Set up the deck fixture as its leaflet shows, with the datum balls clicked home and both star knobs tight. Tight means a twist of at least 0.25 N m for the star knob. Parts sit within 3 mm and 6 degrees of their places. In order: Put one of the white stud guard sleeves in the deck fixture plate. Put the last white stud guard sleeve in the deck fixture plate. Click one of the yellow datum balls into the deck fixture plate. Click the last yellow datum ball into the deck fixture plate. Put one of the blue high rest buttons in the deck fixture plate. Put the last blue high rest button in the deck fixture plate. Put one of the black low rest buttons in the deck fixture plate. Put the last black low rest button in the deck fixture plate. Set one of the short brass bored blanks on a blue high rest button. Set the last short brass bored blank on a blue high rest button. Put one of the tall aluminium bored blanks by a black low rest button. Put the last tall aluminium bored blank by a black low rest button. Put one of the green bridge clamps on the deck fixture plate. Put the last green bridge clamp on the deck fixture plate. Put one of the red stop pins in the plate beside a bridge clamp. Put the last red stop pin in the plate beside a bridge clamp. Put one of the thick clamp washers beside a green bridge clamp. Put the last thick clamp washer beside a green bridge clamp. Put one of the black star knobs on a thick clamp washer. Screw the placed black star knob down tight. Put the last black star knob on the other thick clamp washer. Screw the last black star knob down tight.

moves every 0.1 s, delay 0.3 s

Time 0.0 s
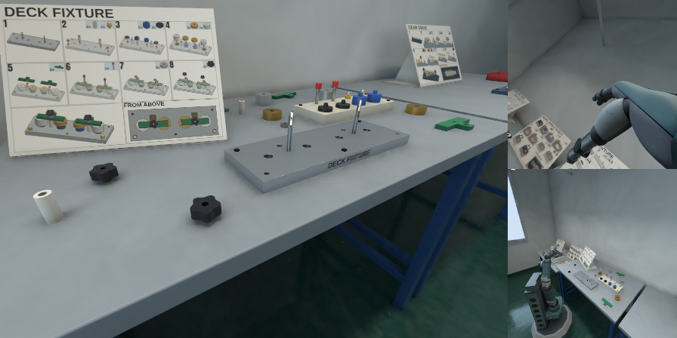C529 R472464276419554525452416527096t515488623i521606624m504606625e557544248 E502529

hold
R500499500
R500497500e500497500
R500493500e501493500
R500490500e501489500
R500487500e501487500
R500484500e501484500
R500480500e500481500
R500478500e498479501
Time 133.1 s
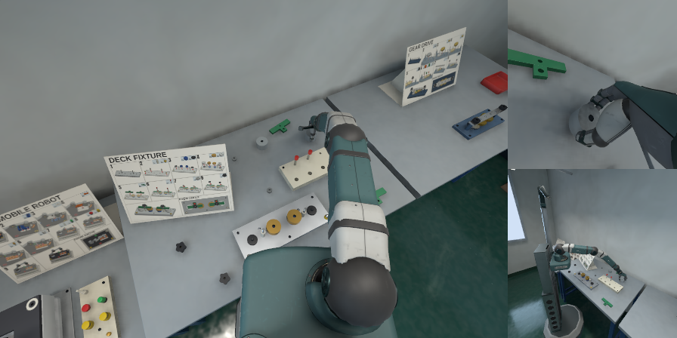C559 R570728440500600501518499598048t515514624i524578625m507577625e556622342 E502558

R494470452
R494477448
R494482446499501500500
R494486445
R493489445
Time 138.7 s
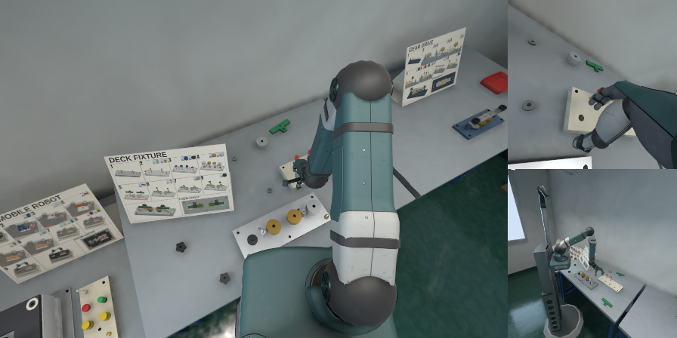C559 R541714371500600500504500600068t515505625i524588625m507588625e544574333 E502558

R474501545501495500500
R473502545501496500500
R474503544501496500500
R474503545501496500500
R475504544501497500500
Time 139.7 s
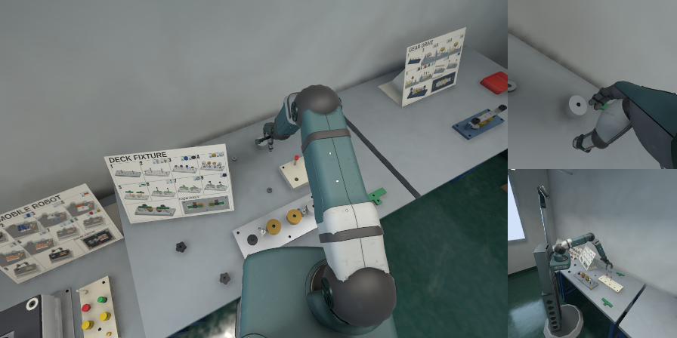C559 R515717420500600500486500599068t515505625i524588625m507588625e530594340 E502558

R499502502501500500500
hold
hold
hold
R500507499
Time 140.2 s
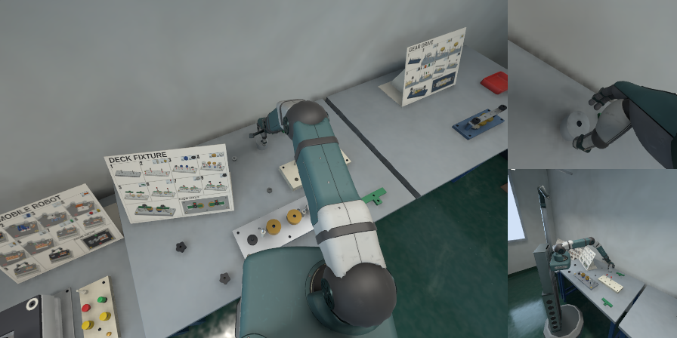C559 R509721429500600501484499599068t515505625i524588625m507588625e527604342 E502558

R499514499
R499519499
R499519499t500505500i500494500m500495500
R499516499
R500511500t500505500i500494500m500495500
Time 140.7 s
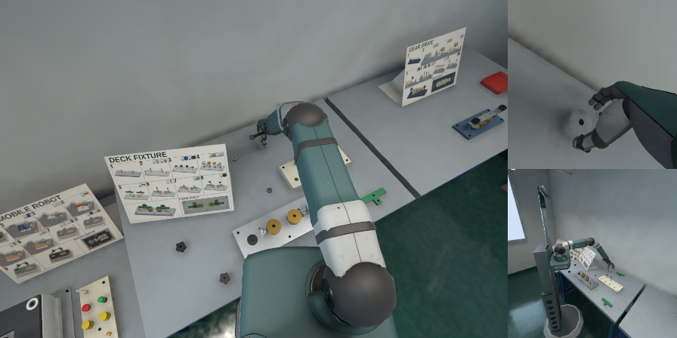C559 R509724429500600501484499599068t515505625i524588625m507588625e527607342 E502558

R500506500t500504500i500495500m500495500
Rt500504500i500495500m500495500
Rt500504500i500495500m500495500
Rt500504500i500495500m500498500
Rt500505500i499498500m500498500
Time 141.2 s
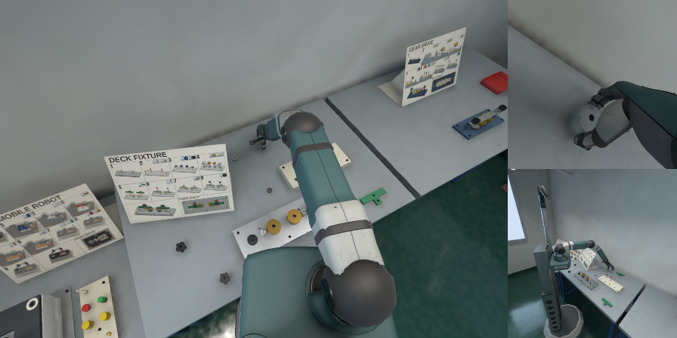C559 R509731429500600501484499599056t515510625i524581625m507582625e527614342 E502558

Rt501516498i499493499m499493498
Rt502527495i498488498m499488497
Rt502529494i499486498m499486496
R500498499t502530493i499484497m500484496
R500491495500500500500
R499484489500499500500i498484497
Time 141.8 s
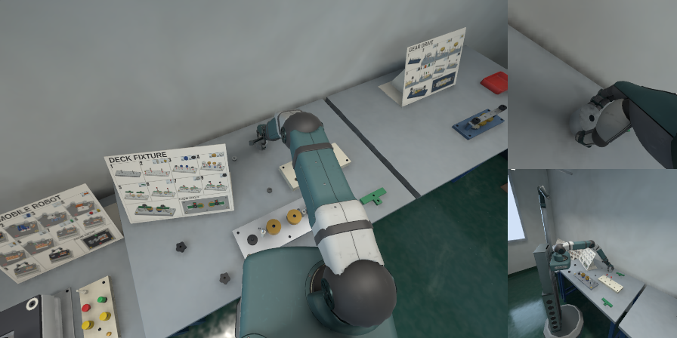C559 R509731429500600501484499599049t515514624i524578625m506578625e527614342 E502558

R497480475
R496480461500498500500
R495483452500497500500
R495486448499497500500
R495489447499497500500
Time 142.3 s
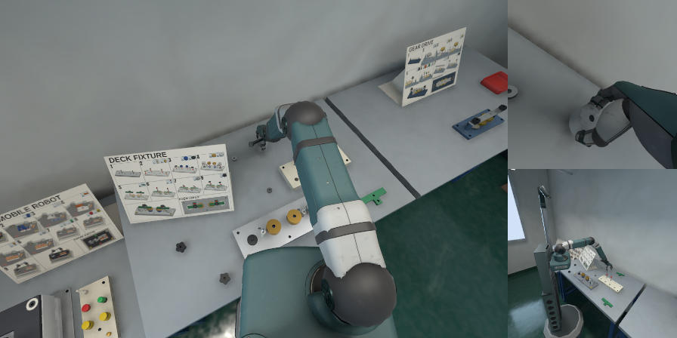C559 R508725421499600501483499598048t515515625i524577625m506578625e526604341 E502558

R494491448499496500500
R494493447499496500500
R494494446499496500500
R493496447499496500500
R493498447499495500500
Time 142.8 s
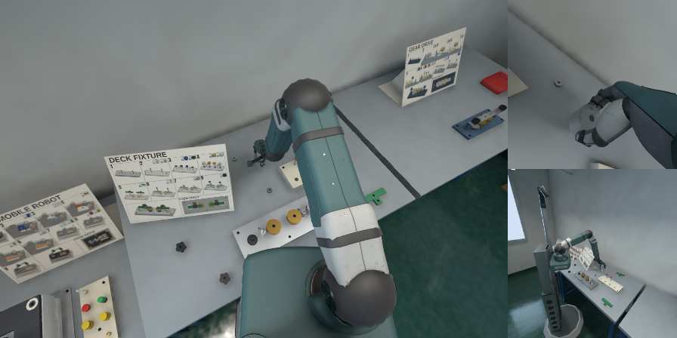C559 R505719394500600502477498597048t516514625i524577625m506578625e523586336 E502558

R493501448499495500500
R494504451499495500500
R496507463499496500500
R497509477500497500500
R498507489
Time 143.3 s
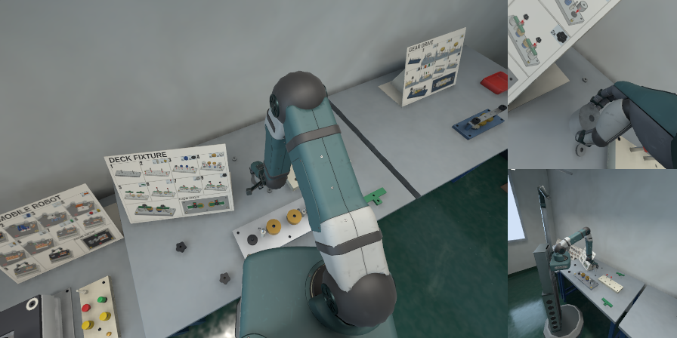C559 R502718366500600501469499595048t516514625i524577625m506578625e518578331 E502558

R499503496
R499500499499500500500
hold
hold
B499500500
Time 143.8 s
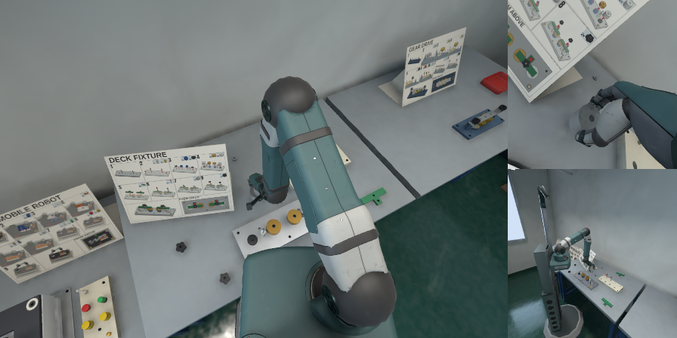C559 R501721357500600501465499594048t516514625i524577625m506578625e514581331 E502558

B491500500
B477500500
B466500499
B465500499
B476500499
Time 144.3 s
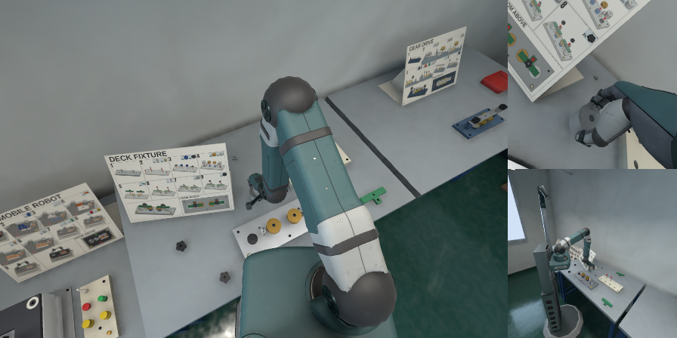C559 R500722356500600500465500594048t516514625i524577625m506578625e514580331 E502558

Rt501530493
hold
hold
R500498499
hold
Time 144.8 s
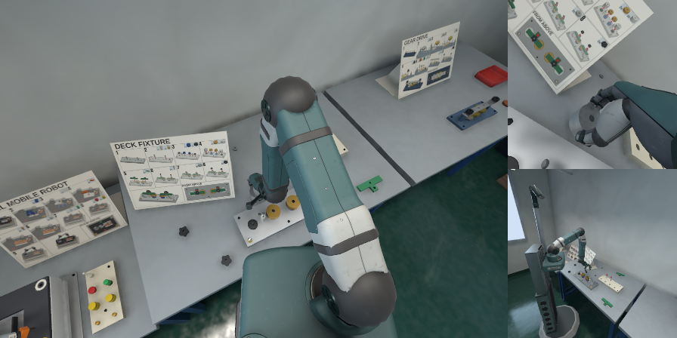C559 R500721357500600501465499594048t515514625i524577625m506578625e514581331 E502558

hold
hold
R500488499
R500475495
R499464488500499500500
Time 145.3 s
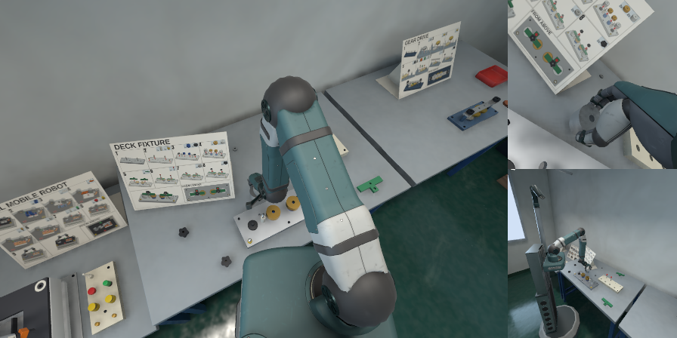C559 R500721357500600501465499594048t515515625i524577625m506578625e514580331 E502558

R498459479500497500500
R496465466500495500500
R495476456500493500500
R493493457500493500500
R492509463499493500500
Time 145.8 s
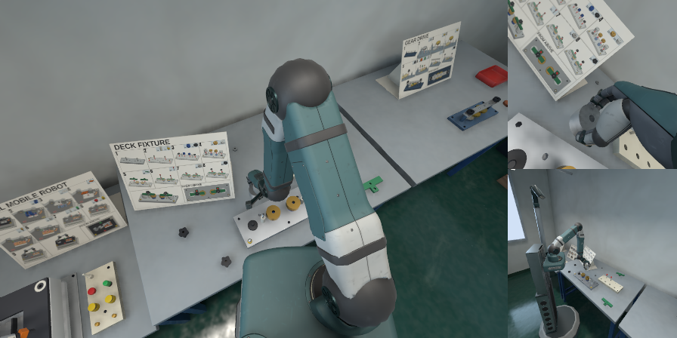C559 R500705350500600501463499593048t515515625i524577625m506578625e515567323 E502558

R494525467499494500500
R498533471500495500500
R500532480500497500500
R500525490500498500500
R499513496
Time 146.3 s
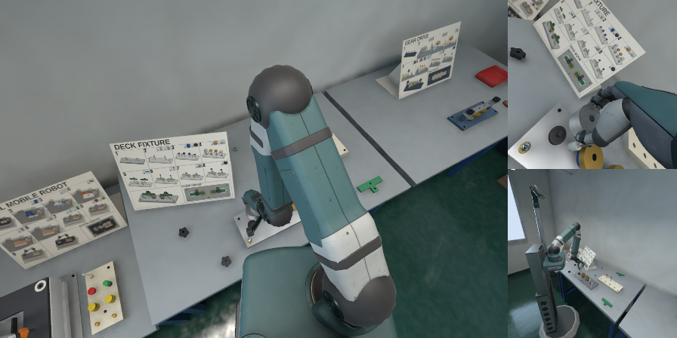C559 R497708330500600501451499587048t515515625i524577625m506578625e508567320 E502558

hold
R500499500
hold
hold
hold
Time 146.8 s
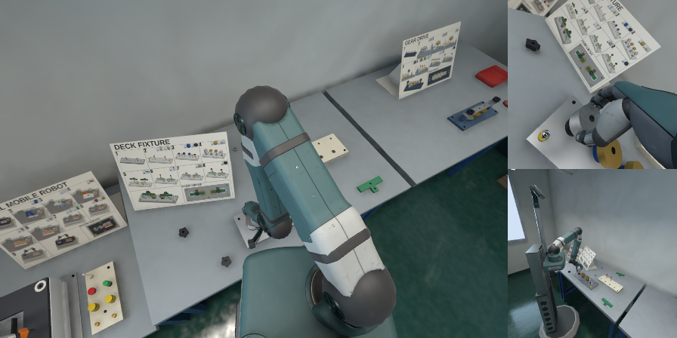C559 R497717326500600501449499586048t515515625i524577625m506578625e502581325 E502558

hold
R499504500
R498508500499500500500
R499510500
R500510499
R500509500
R500507500
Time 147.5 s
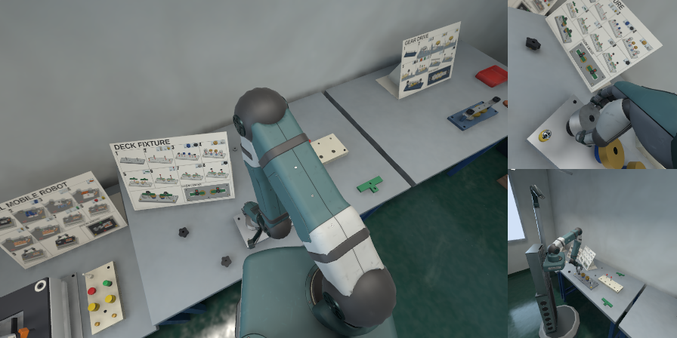C559 R496719326499600500449499586048t515515625i524577625m506578625e501582326 E502558

R500504500
hold
hold
R500501500t501515498i499492499m500492499
Rt499500500i500499500m500499500
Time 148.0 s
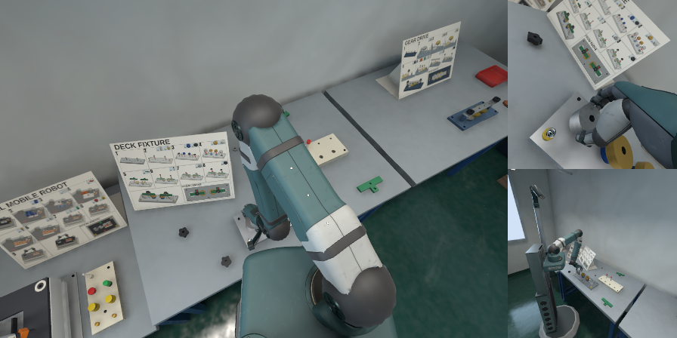C559 R496724326500600500449500586048t515514625i524577625m506578625e500587327 E502558

Rt500498500i500502500m500502500
Rt500497500i500504500m500504500
Rt500496500i500506500m500506500
Rt501497500i500505500m500505500
Rt501499500m500502500
Ri500501500
R500495500t500499500i500502500m500501500
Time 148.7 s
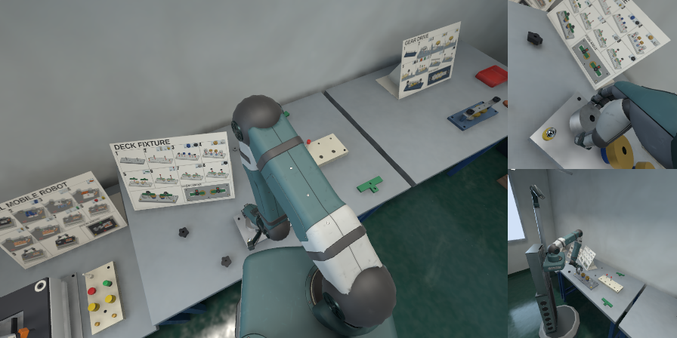C559 R496724326500600500449500586058t514510625i524582625m506583625e500588327 E502558

R500487500
R501482502
R501481505m500501500
R501486505501500500500
R501494503
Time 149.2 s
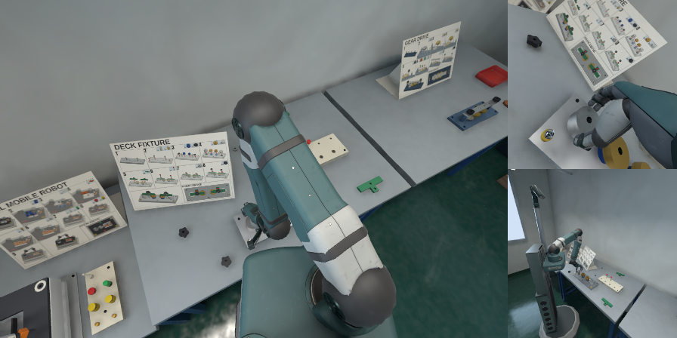C559 R496720326500600500449500586062t515508625i524585625m507585625e500585326 E502558

R500499501500500500500
R500500501
hold
Rt500499500i499502500m500499500
Rt500495500i498507501m499488496
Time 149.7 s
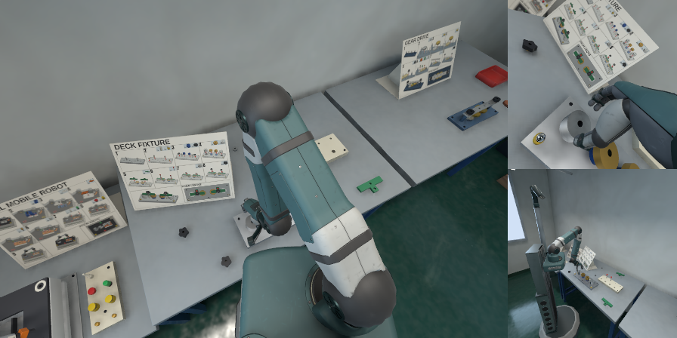C559 R496716328500600501449499586062t515508625i524585625m507586625e503578324 E502558

Rt500488500i495514500m498470482
Rt500483499i494514500m499464463
Rt500485498i494513497m501472460
Rt500491498i495507498m501487471
hold
Ri499501500m500498493
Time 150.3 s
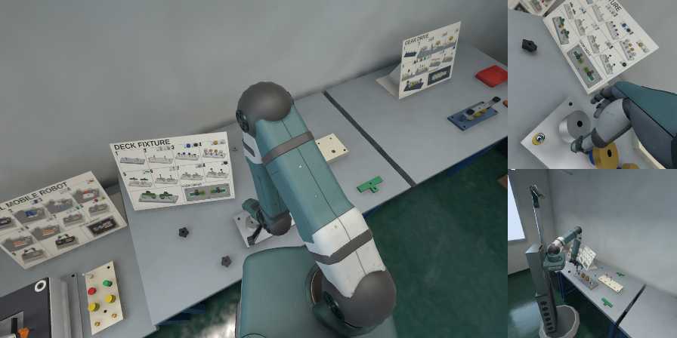C559 R496716328500600501449499586066t515497625i520599626m505556607e503578324 E502558

Rm500500495
R500499501t500510502i500494502
R502493509501501499500t500511502i500489502
R503486519502501498500i500488501
R505482533503501497500t500505500i500494500
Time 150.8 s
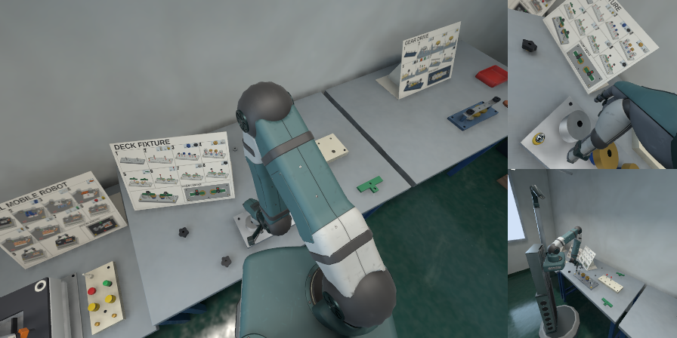C559 R496716328500600501449499586071t515488623i515606624m506543576e503578324 E502558

R507482544504501496500t500504500i500497500
R509484551505500495500t500504500i500498500
R509488554506499494500t500504500i500494500
R510492555505498494500t500501500i500499500
R510494555505498494500t500507500i500495500m500500499
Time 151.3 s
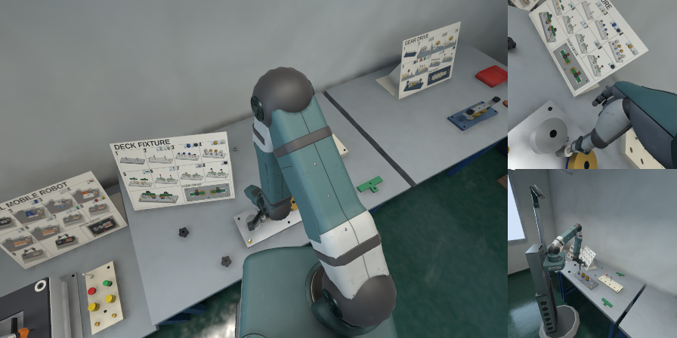C559 R498709341504600505451498587054t515500625i515593626m506544574e510569323 E502558

R510496555505497494500t500499500i500502500m501500500
R510498555505497494500t500499500
R510500556505497494500m500500501
R509502555505496493500
R509504555505496493500
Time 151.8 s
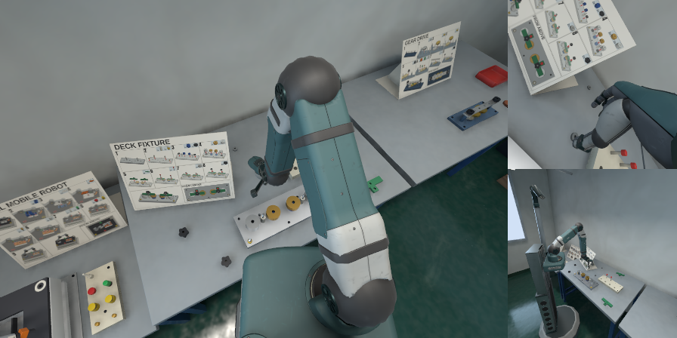C559 R504705371515598514447496585045t515506625i515588626m506544574e520567325 E502558

R509506554505496493500
R510509554505495493500
R509512553505495493500
R509515552505495493500
R508519551505495494500
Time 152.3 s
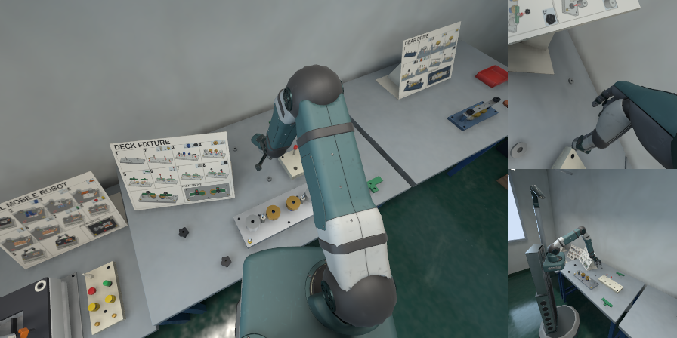C559 R509706401525594523441496581049t515503625i515591626m506544575e524576332 E502558

R507526546505496494500
R506532540504496495500
R503531525503497496500
R501525512
R499514503
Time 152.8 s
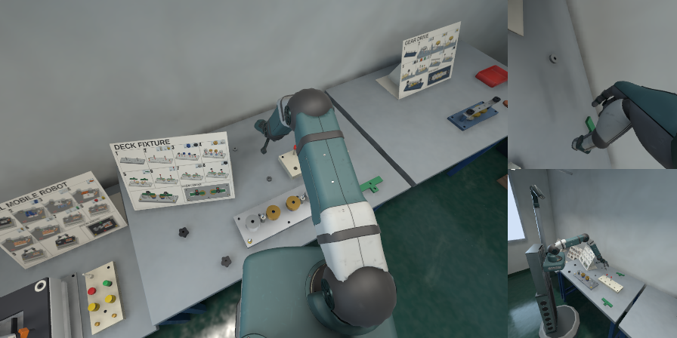C559 R515715429535588532434499575049t515503625i515591626m506544575e527597340 E502558

R499505500
hold
hold
hold
hold
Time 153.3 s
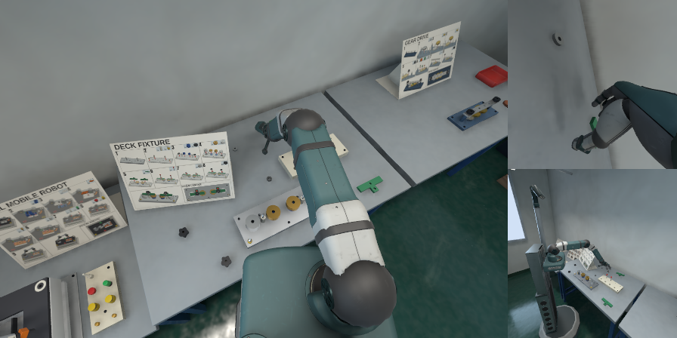C559 R516725436537586535432499573049t515503625i515591626m506544575e528611342 E502558

B504500498
B516500494
B532500488
B545499483
B552499480
B552499481
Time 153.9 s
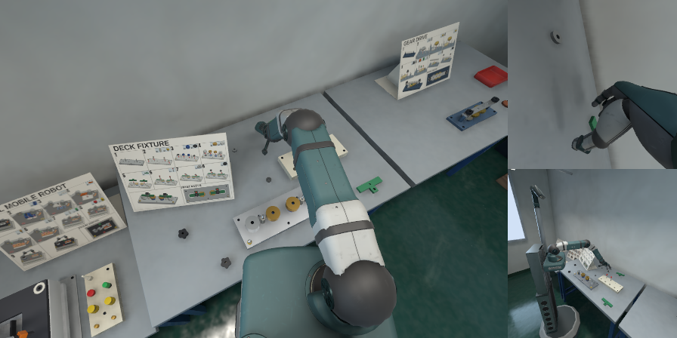C558 R516725437537586536432499573049t515503625i515591626m506544575e528611344 E502558

B546499484
B534500488
B517500494
hold
hold
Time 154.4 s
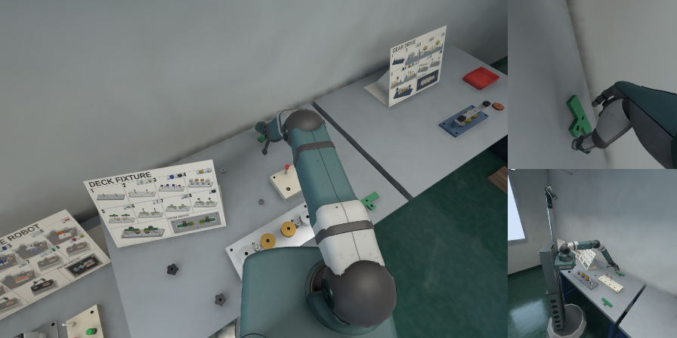C559 R516726436537586536432499573049t515503625i515591626m506544575e528611342 E502558

hold
hold
hold
hold
hold
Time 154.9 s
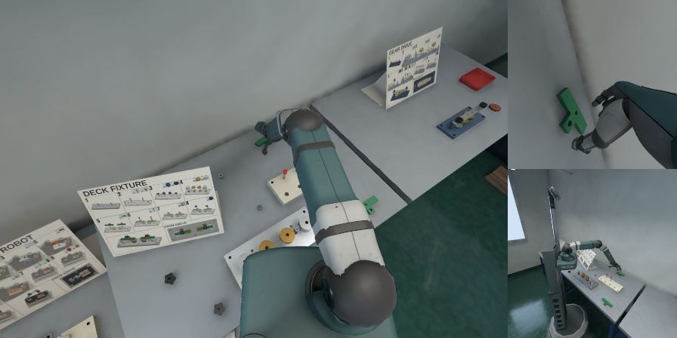C559 R516725436537586536432499573049t515503625i515591626m506544575e528611343 E502558

hold
R501500502
R502500503
R502500503
hold
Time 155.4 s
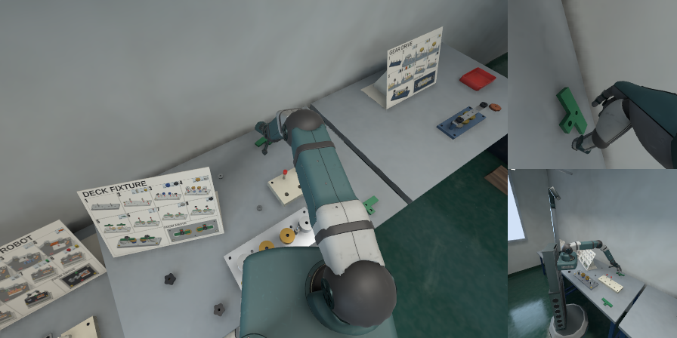C559 R516726436537586536432499573049t515503625i515591626m506544575e528611342 E502558

hold
hold
hold
hold
hold
R499506499
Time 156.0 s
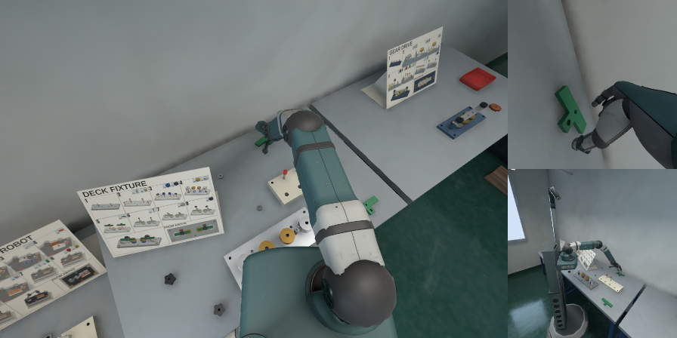C559 R516726437537586536432499573049t515503625i515591626m506544575e528612343 E502558

R498513498
R498519498
R499520498t500505500i500495500
R500516498t500511500i500489500
R500510500i500489500
R500505500t500510500i500489500
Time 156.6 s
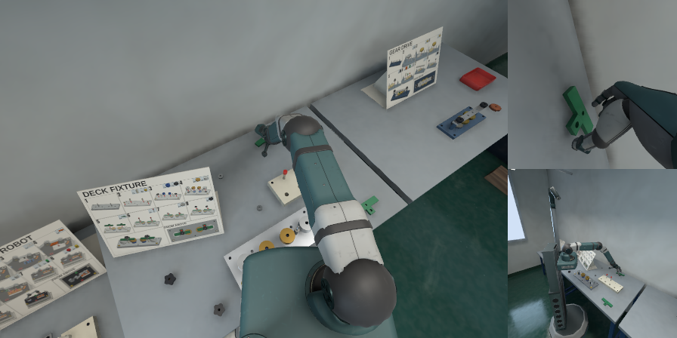C559 R516732437537586535432499573049t515503625i515591626m506544575e528617343 E502558

Rt500498500i500499500
Rt501504499i501494499m500500498
Rt501512498i501487498m500500497
Rt501516498i501483498m500500497
Rm500500497
Rt502519497i502480497m500500497
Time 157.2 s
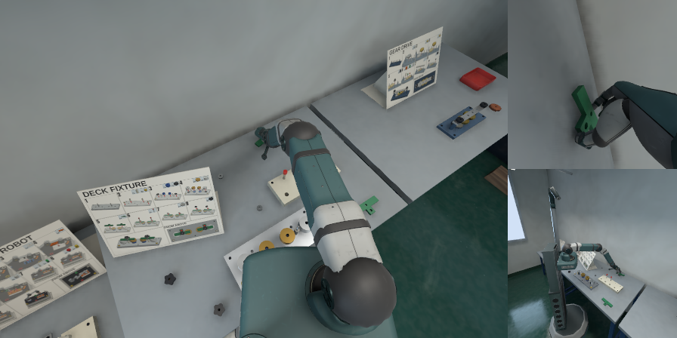C559 R516735436537586536432499573035t515512624i515580625m506544574e528621342 E502558

R500501500m500500497
R500499500m500500497
R500489499499501500500m500500497
R502477498498503502500
R508461495492512509500t500519497m500500497
R515453488484522515500
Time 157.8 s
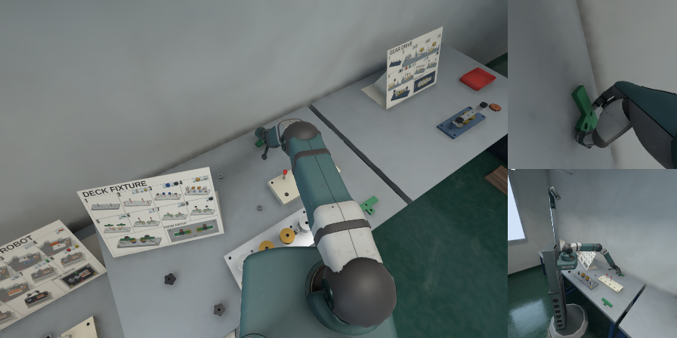C559 R516735436537586535432499573033t515514624i515579625m506544568e528621342 E502558

R521456484479531519500m500500497
R524465481477537520500
R526473480476541519500
R527477479476543517500m500501499
R527482479477544514500
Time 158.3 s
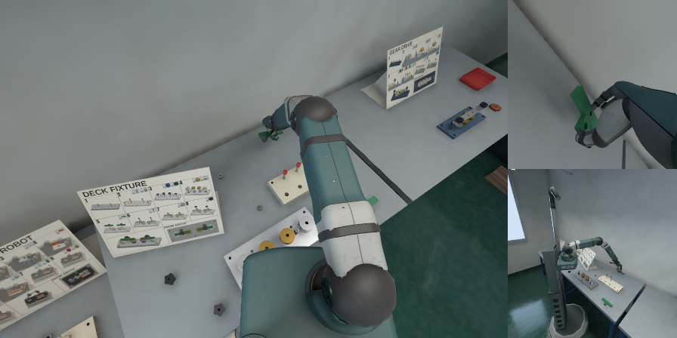C559 R522717429521598502461506592033t515514624i516579625m506544564e531601342 E502558

R527485478478545512500
R527487477478546509500
R527489477479546506500
R527491476479546503500
R526492474478546501500
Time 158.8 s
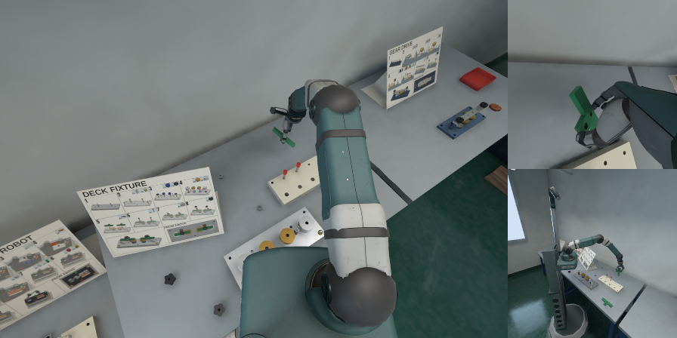C559 R534707415476590462531544584033t514514624i515579625m506545563e540593340 E502558

R525493473477546498500
R524493473477546495500
R522494473477545492500
R522495473476544489500
R521497473475543486500
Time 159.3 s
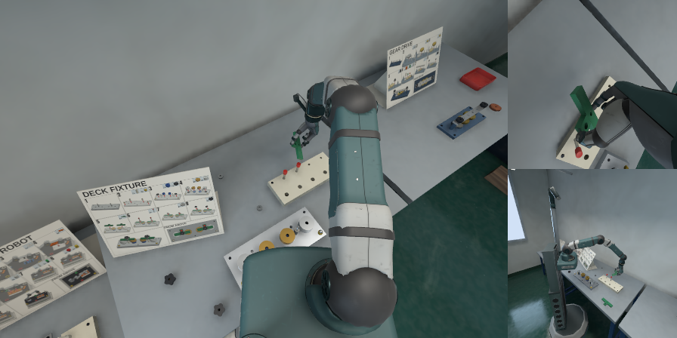C559 R546702402441574467575565513033t514514624i515579626m506545562e548592340 E502558

R520498473475541483500
R519499474475538481500t502519497
R518501475475535480500
R513506481479526483500
R509509487485517488500
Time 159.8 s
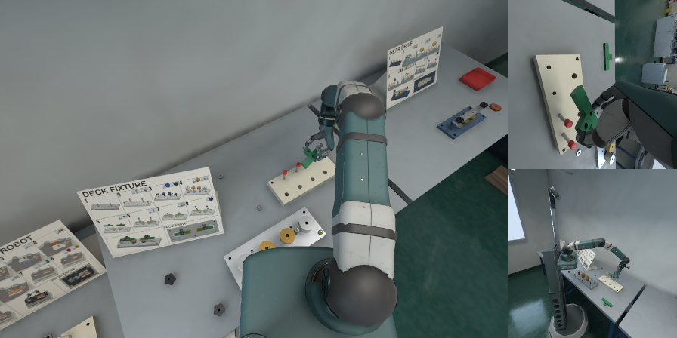C559 R558701388440578484563534430033t515514624i516579626m506545562e555598340 E502558

R503506494492508493500
R500501498
R499499499
R500499499500500500500
R500499500
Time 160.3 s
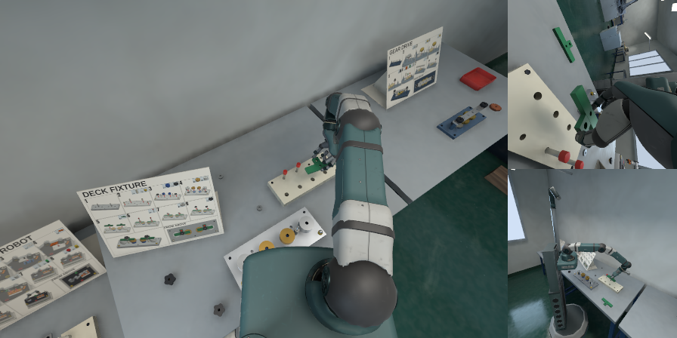C559 R564704380453586481537499407033t516514624i516579626m506545562e559611341 E502558

hold
B493500500
B481500500
B468500500
B456500501
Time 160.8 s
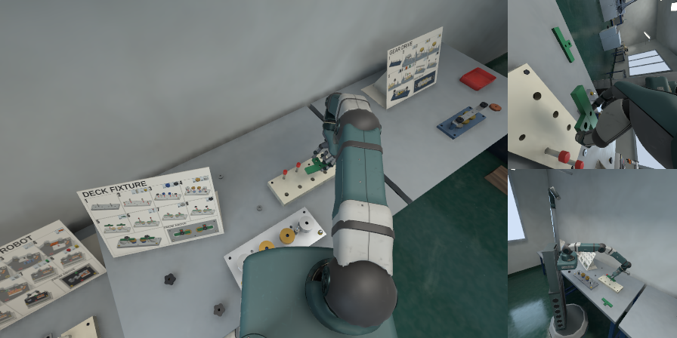C559 R564704380453586480537499407033t516514624i516579626m506545562e559611341 E502558

R500498498 B447500501
B441500501
B438500500
B437500500
B440500500
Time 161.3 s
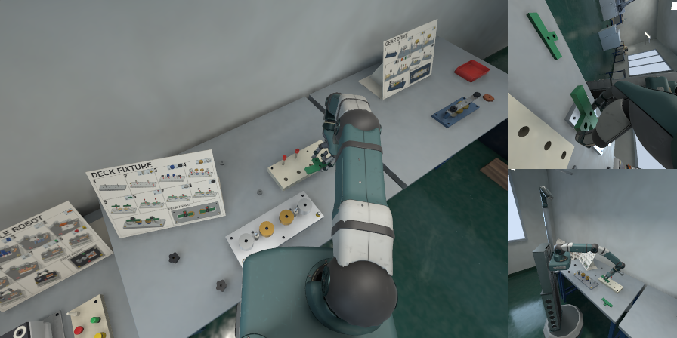C559 R564704380453586480537499407033t516514624i516579626m506545562e559611344 E502558

B446500500
B454500500
B466500500
B479500500
R500500502499500500500 B492500502
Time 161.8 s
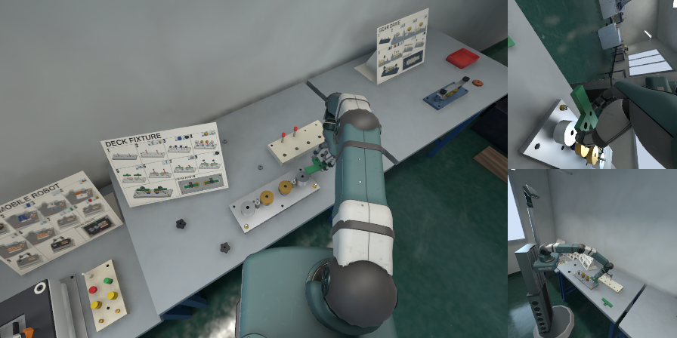C559 R564704380453586481537500407033t516514624i516579626m506545562e559611344 E502558

B499500512
B501500529
R498499500 B500500546
R497498499 B500500552
B500500547
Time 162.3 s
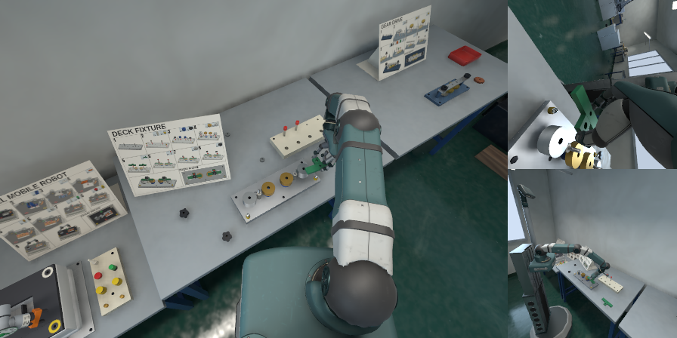C559 R564704380452586480537499407033t516514624i516579626m506545562e560611341 E502558

B500500532
hold
R502498499
hold
R501499500
